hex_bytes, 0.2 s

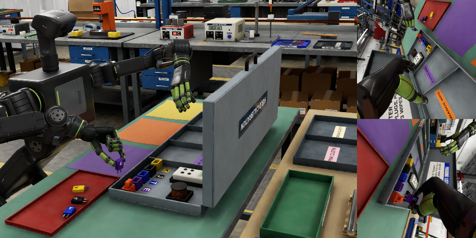R -211 563 1214, 56 66 -50, 66 1 75, 11, tips 16 28 124, 15 64 125, 7 45 63, -10 43 56, -22 42 51. L 8 497 1530, 38 91 -17, 42 -1 91, 90, tips 15 6 124, 21 -99 126, 4 -100 126, -13 -100 122, -28 -100 105. Base. Camera 679, -2 34 94, 100 5 0

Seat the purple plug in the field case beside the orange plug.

7D48F18447136DD73CFFF8008008008008008008008008008008008008008008008008008008008008000F0800800800800800800800800800800800800800800800800800800
